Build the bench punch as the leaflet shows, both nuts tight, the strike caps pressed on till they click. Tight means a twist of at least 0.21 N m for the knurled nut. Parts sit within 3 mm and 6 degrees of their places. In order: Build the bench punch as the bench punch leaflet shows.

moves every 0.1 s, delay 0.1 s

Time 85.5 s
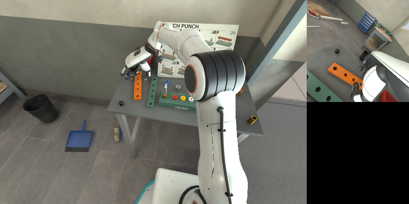C550 R474638411501600500400501493029t523532655i524601657m509562606r486557594l470556585e531552318

R502511500500498500500
R502513500
R501512500
R501510499
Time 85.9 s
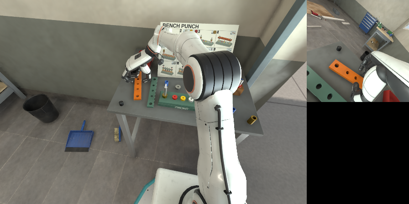C550 R475643411501600500400501491029t523532655i524601657m509562606r486557594l470556585e531554320

R501508499
R501506500
R500503499
R500500499500500500500
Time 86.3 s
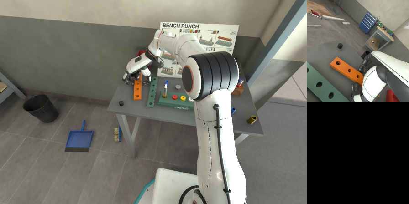C550 R475647411501600500400501491029t523532655i524601657m509562606r486557594l470556585e530555321

hold
hold
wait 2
R501499499t501508500i500495500
R501500499
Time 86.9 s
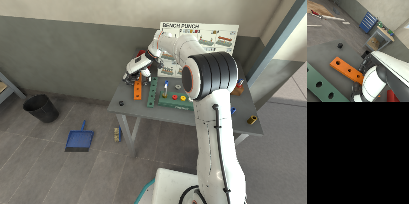C550 R475648411501600500400501491029t523532655i524601657m509562606r486557594l470556585e530555321

Ri500495500
Rt500498500i501495500
Rt500498499i500499499
Rt500501499i500497499m500500497r500500497l501500498
Rt500504498i500497498m500499495r500500496l501501496
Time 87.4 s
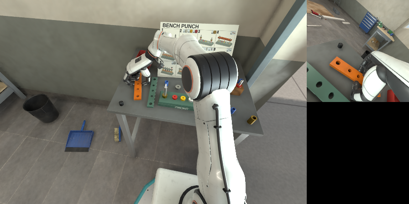C550 R475648411501600500400501491022t524536654i524596656m509562606r486557594l470556584e530555321

Rt500504499r500500496
Rt501504499i501495498m500500495r500500496l501501496
Ri501495499m500500495r500500496l501501497
Rt500504500r500500496l500501497
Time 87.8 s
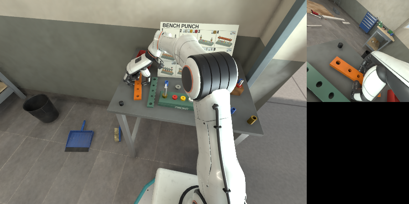C550 R475648411501600500400501491019t524538654i524595656m509561599r486557589l470557580e530555321

Rm500500496r500501496l500500497
Rt500504499m500500496r500501496l500500497
Rm500500496r500501496l500501497
Rm500501496r499501496l500501497
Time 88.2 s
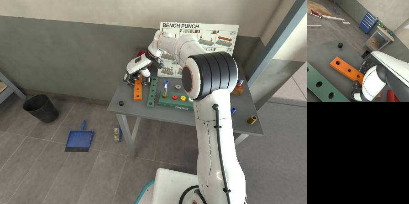C550 R475648411501600500400501491019t524538654i524595656m509561594r486558584l470558576e530555321

hold
Rm500502498r499502498l500501498
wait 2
R500498499m500501499r500502499
R500496499
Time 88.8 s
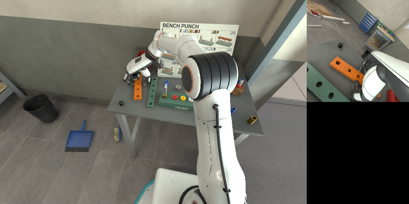C550 R475648411501600500400501491020t524538654i524594656m509564590r486560580l469559572e530555321

R501493499
R501490499
R501490499t500505499
R501491499
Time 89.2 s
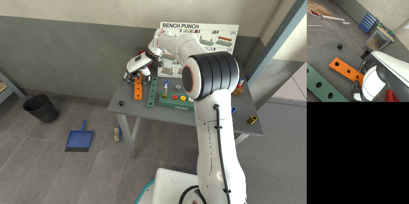C550 R475645411501600500400501491019t524538654i525593656m509564589r486561579l469559572e530555321

R501494499t500504499i500497499
Ri500498500
Rt500501502i500497502m500498516r500496514l501496512
Rt500502502
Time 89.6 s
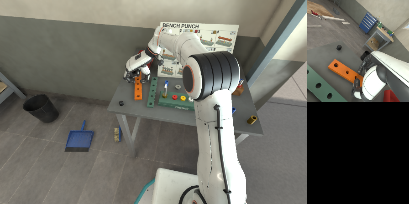C550 R475643411501600500400501491011t524544653i525589655m509564589r486561580l469559572e531554320

Rt500503501i500497501
Rt500504500i500495500
Rt500504500i501495500r500500501
Rt500503500i501495500
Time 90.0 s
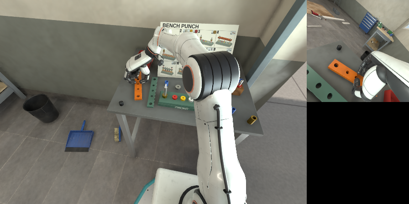C550 R475644411501600500400501491005t524547655i525585657m509562605r486557593l470555584e531554320

Rt500503500i501495500
Rt500503500i500495500
Rt500504500i500495500
Rt500504500i500495500
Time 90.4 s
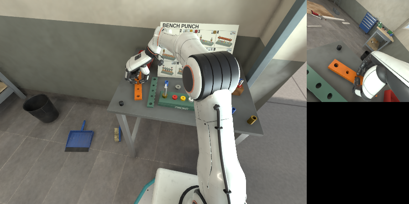C550 R475644411501600500400501491000t524551655i526579657m509562605r486557594l470555584e531554320

Rt500504500i501495500
Rt500499500i499505500
R500499499500499500500t500492500i498512499
R500498499500497500500t500486500i498518499
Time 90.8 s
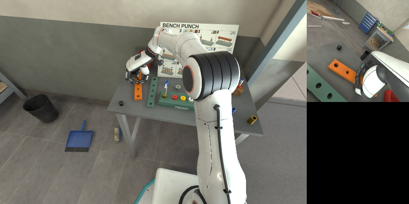C550 R475644411501600500400501491000t524553655i526578657m509562605r486557594l470555584e531554320

Rt499483500i498518500
Rt499483503i498516502
Rt499489502
Rt499495501
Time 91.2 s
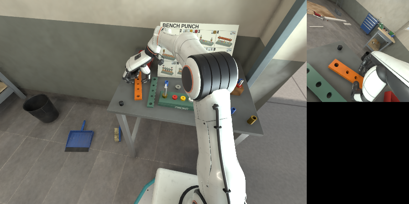C550 R474643411501600500401501488029t523532657i523601658m509562605r486557594l470555584e530555321

hold
R501499499
R501502499
R501506499
R501508499
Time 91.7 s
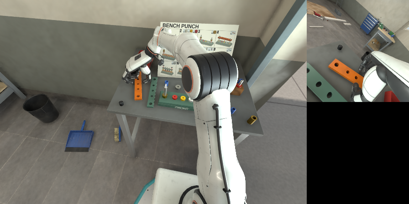C550 R474644411501600500401501488031t523531657i523603658m509562605r486557594l470555584e530555321

R500507499
R500505499
R501502499
R501500499
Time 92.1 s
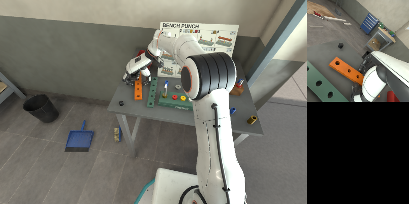C550 R474647411501600500401501488031t523531657i523602658m509562605r486557594l470555584e530556322

R501500499
hold
hold
Rt501505498i500495498
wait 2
Ri501495500
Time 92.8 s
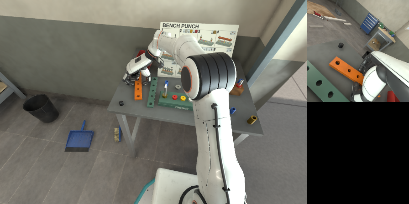C550 R474648411501600500401501488025t523534655i523599657m509562605r486557594l470555584e530556322

Rt501505500i501495500
Ri501495500
Rt500500499i500499500
Rt500507497i501493497m500499498r500500498l500500499
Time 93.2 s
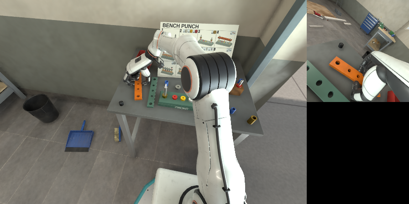C550 R474648411501600500401501488021t524537655i524595657m509562605r486557594l470555584e530556322

Rt501515494i502485493m500499495r500500496l501500496
Rt502521493i503480491r500500496l501501496
Rm500500495r500500496l501501496
Rt502521493i503480491m500500495r500500496l501501496
Rr500501496
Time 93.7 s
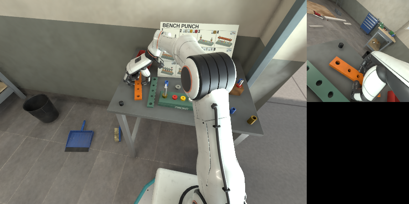C550 R474648411501600500401501488018t524538654i524593656m509561600r486557589l470556580e530556322

Ri504480491m500500496r500501496l500501497
Rm500500496r500501496l500501497
hold
Rt502521492m500501496r500501496l500501497
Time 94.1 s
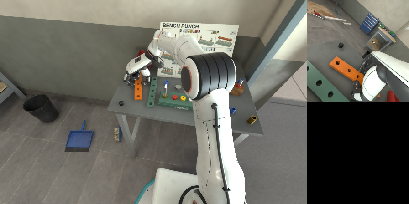C550 R474648411501600500401501488018t524538655i525593656m509562594r486558584l470557576e530556322

hold
hold
Rm500502498r499502499l500501499
hold
hold
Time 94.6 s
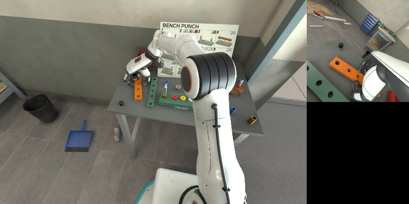C550 R474648411501600500401501488019t524538655i525593656m509564589r486559580l469559573e530556322

Rr500502499
hold
R501498499
R501497499
R501496499
R500495499
R500495499
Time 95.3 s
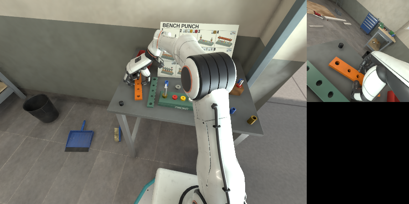C550 R475647411501600500401501488019t524538655i525593656m509564589r486561580l469559572e530556322

R500495499
R501494499
hold
hold
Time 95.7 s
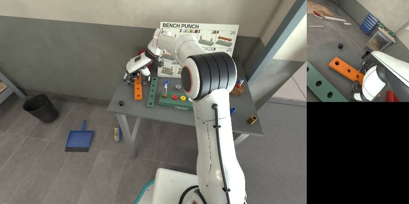C550 R474646411501600500401501488019t524538655i525593656m509564589r486561580l469559572e530556322

R501497499
hold
hold
hold
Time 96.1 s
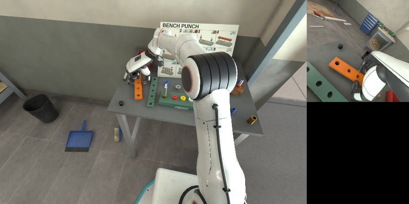C550 R474646411501600500401501488019t524538655i525593656m509564589r486561580l469559572e530556322

R500498499
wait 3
R501489499
R501479499
R501468499
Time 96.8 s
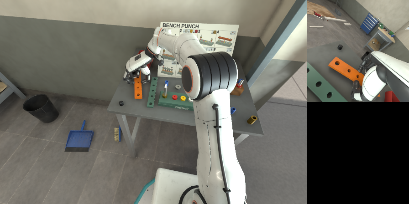C551 R478640405501600500401501490019t524538655i525593656m509564589r486561580l469559572e533553314

R501464498
R503462497500503500500
R506463496500506500500
R509466494500510500500
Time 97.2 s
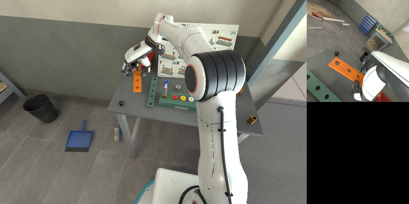C551 R479627405501600500400501493019t524538655i525593656m509564589r486561580l469559572e534550311

R510469492500513500500
R512470491500514500500
R514472491500514500500
R515479490500514500500
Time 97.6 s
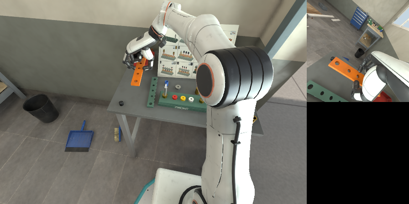C550 R480615408501600500401501511019t524538655i525593656m509564589r486561580l469559572e534544308

R515486490500514500500
R516492490499514500500
R518495490499514499500
R519497490500514499500
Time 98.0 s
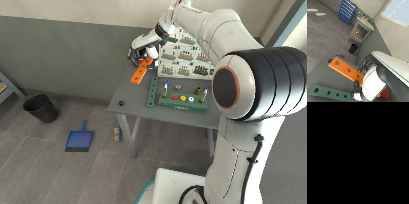C550 R488611404501600499406501535019t524538655i525593656m509564589r486561580l469559572e538537295

R519497489500514500500
R519498489500514500500t503521491
R518498489500514499500
R518498489500514499500
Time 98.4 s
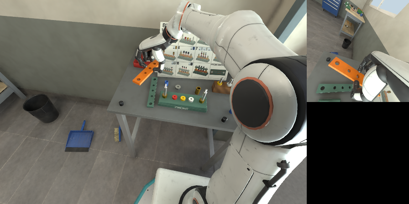C550 R495611400500600498415501552019t524538655i525593656m509564589r486561580l469559572e540534286

R519498489500514499500
R519498489500515499500
R518497490500514499500
R518498490500514499500
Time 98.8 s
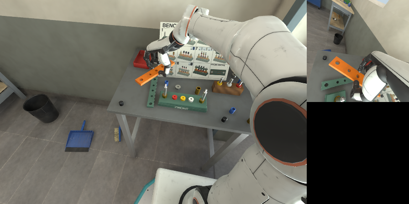C550 R503611396500600498429501570019t525538655i525593656m509564589r486561580l469559572e542532276

R519498490500514499500
R519498489500514500500
R519498489500514499500
R518499489500514499500
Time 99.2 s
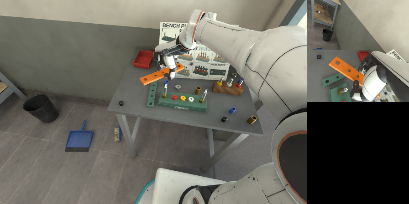C550 R511610392499600498446501584019t525538655i525593656m509564589r486561580l469559572e544531266

R518498490500514499500
R518498490499514499500
R518498490499514499500
R519499489499514499500
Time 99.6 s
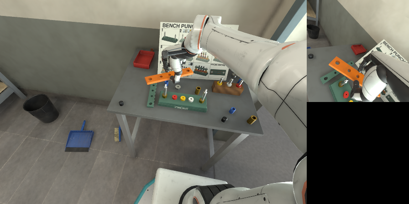C549 R519610388499600498466502594019t525538655i525593656m509564589r486561580l469559572e544531258

R519498490500514499500
R519499490500514499500
R519499490499514499500
R518499490499514499500
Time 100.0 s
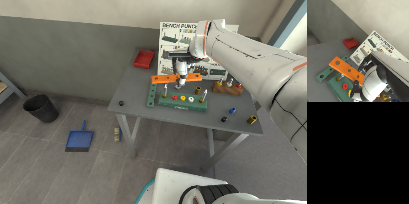C549 R528611384498600498487502599019t525538655i525593656m509564589r486561580l469559572e545531251

R518499490499514499500
R516499491499514499500
R514501492499513498500
R511507494499509498500
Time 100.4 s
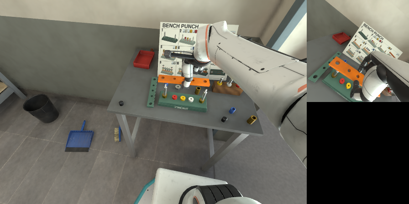C549 R535611380497600498509503600019t525538655i525593656m509564589r486561580l469559572e545532246

R509512496500505499500
R506513498
R502509499
R500504499
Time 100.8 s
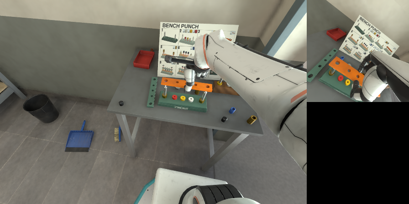C549 R538616378498600498516503599019t525538655i525593656m509564589r486561580l469559572e545532245

hold
hold
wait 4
R500499501
hold
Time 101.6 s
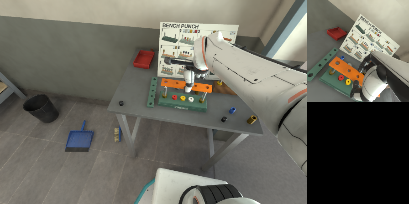C549 R538617378498600497515503599019t525538655i525593656m509564589r486561580l469559572e545532245

hold
R501499499
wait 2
R501500499500499500500
R502501499500498501500
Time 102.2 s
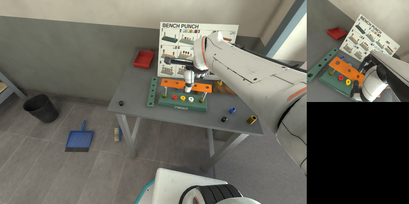C549 R538617379498600497515503599019t525538655i525593656m509564589r486561580l469559572e545532245

R502502499
R501503500
R501505500
R501506499
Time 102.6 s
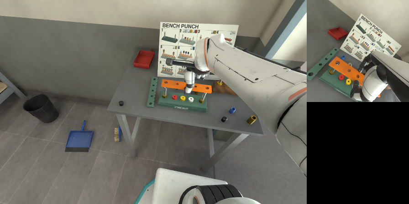C549 R538618379498600497514503599019t525538655i525593656m509564589r486561580l469559572e545532245

R500505499
R500503499
hold
R501499500
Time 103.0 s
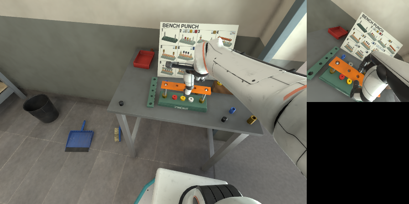C549 R538621378498600497514503599019t525538655i525593656m509564589r486561580l469559572e545532246

hold
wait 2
R500499499500499500500
R499500499
R500501500
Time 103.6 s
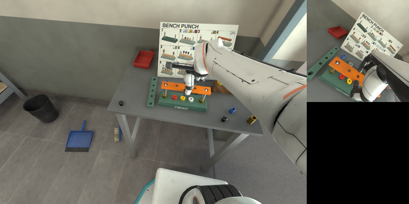C549 R538621379498600497513503599019t525538655i525593656m509564589r486561580l469559572e545532246

R500501500
R500502500
R500503499
R501504499
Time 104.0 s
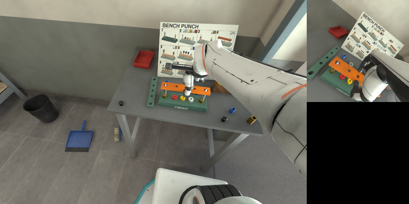C549 R538622379498600497513503599019t525538655i525593656m509564589r486561580l469559572e545532247

R500504499
hold
hold
hold
R500502500499500499500
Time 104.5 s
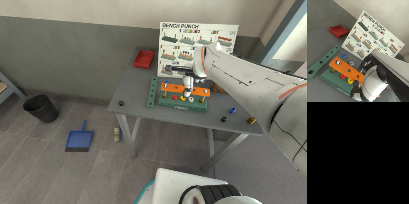C549 R538624379498600497513503599019t525538655i525593656m509564589r486561580l469559572e545532247

R501506500
R501509500
R500510499
R500511499
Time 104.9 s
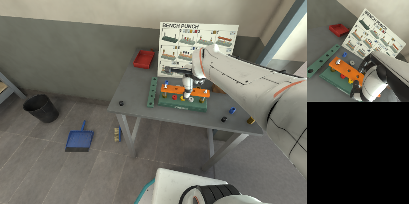C549 R538626379499600496513504599019t525538655i525593656m509564589r486561580l469559572e545531249

R501512500500500500500
R500512500
R500512499
R500510499
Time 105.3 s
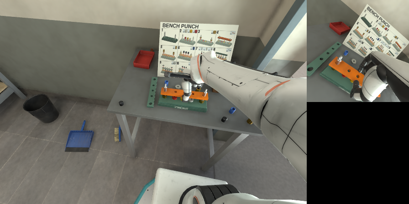C549 R538632379499600496513504599019t525538655i525593656m509564589r486561580l469559572e545531251

R500507500
R501504500
R501503499
hold
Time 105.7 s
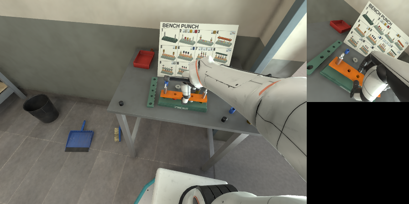C549 R538636379499600496513504599019t525538655i525593656m509564589r486561580l469559572e545531253

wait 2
R500501499t501511496i501490496
Rt500499500i500499500
Ri500501500
Rt500498500i500502500
Rt500498500i500502500
Rt500497500i500502500
